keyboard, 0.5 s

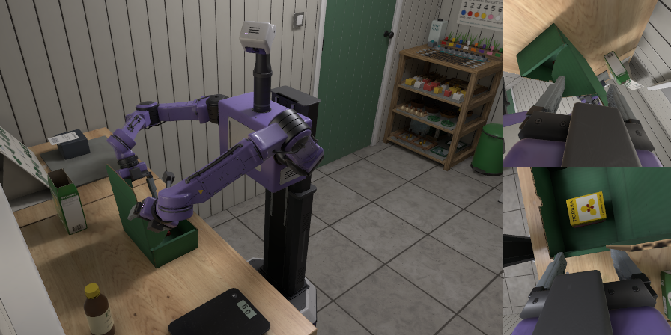R -370 818 1125, 29 89 -35, -78 1 -62, 86. L -278 701 873, -51 67 54, -84 -53 -13, 82. Base. Camera 904, 0 52 85, 100 -1 0

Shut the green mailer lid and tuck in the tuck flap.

L> d1 f11 w30 i1 l1 x12
